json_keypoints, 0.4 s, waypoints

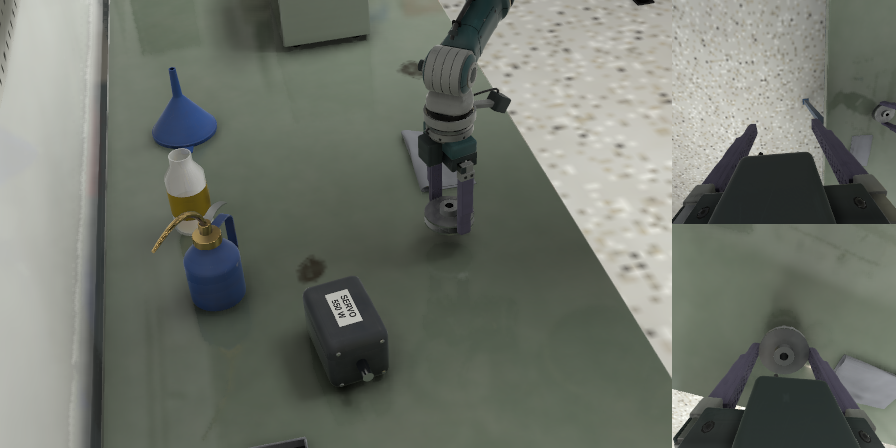R 146 -372 54, 0 0 -100, -97 -24 0, 70. L 241 -13 294, 0 0 -100, 0 -100 0, 80. Camera 1156 -660 897, -77 9 -63, 18 98 -7
{"right": {"points": [145.7, -371.7, 173.9, 190.0, -360.7, 54.1, 102.3, -382.4, 53.7]}, "left": {"points": [241.2, -13.0, 414.2, 241.2, -63.1, 294.2, 241.2, 36.9, 294.1]}}

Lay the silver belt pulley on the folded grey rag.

{"right": {"points": [122.0, -367.9, 178.5, 162.1, -361.4, 58.6, 82.5, -373.8, 58.4]}, "left": {"points": [241.2, -13.1, 414.3, 241.3, -63.3, 294.3, 241.4, 36.7, 294.2]}}
